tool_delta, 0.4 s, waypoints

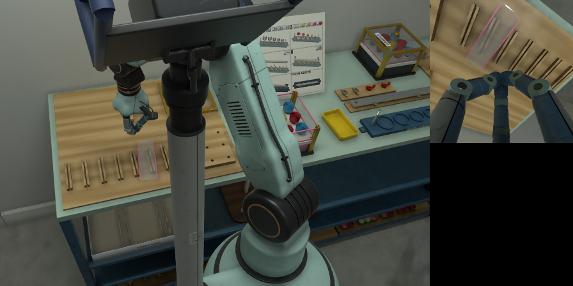R -172 857 786, 0 100 0, -95 0 -31, 0, tips 0 -6 146, 6 3 147, -6 3 147. Base. Camera 1030, 5 75 66, 100 -7 0

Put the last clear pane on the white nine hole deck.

R500495517504500500521t500483500i517511500m483510500 B500500500
